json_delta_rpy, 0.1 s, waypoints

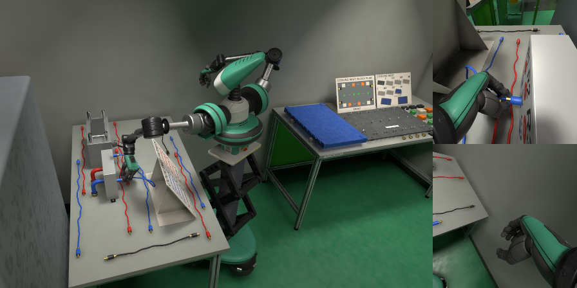R 413 -204 1204, 0 0 -100, 100 0 0, 28, tips 15 25 124, 21 68 125, 4 68 126, -12 69 122, -28 71 109. L 292 564 908, 14 47 -87, 99 -3 14, 1, tips 12 -35 123, 24 -53 126, 6 -51 126, -10 -43 56, -22 -42 51. Base. Camera -908 1312 2093, 51 -65 -56, -75 -65 8

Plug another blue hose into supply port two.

{"right": {"position": {"x": 1.9, "y": 3.0, "z": -0.1}, "rotation": {"roll": -0.1, "pitch": 0.0, "yaw": 0.0}, "thumb": {"thumb_x": -0.6, "thumb_y": -0.4, "thumb_z": 0.5}, "index": {"index_x": 0.0, "index_y": -0.5, "index_z": 0.0}, "middle": {"middle_x": 0.0, "middle_y": 0.2, "middle_z": 0.1}, "ring": {"ring_x": 0.0, "ring_y": -0.1, "ring_z": 0.0}, "little": {"little_x": 0.1, "little_y": -0.1, "little_z": 0.0}}, "left": {"position": {"x": -5.8, "y": -4.6, "z": -1.6}, "rotation": {"roll": 0.3, "pitch": -0.4, "yaw": -0.5}, "grip": 0.00, "thumb": {"thumb_x": 4.8, "thumb_y": -11.0, "thumb_z": -3.9}, "index": {"index_x": -3.0, "index_y": 11.5, "index_z": -3.9}, "middle": {"middle_x": -0.5, "middle_y": 9.1, "middle_z": -4.5}, "ring": {"ring_x": 0.4, "ring_y": 1.3, "ring_z": 1.3}, "little": {"little_x": 0.4, "little_y": 0.0, "little_z": -0.1}}, "base": {"forward": -0.2, "left": 0.2, "turn_left": 0.0}}
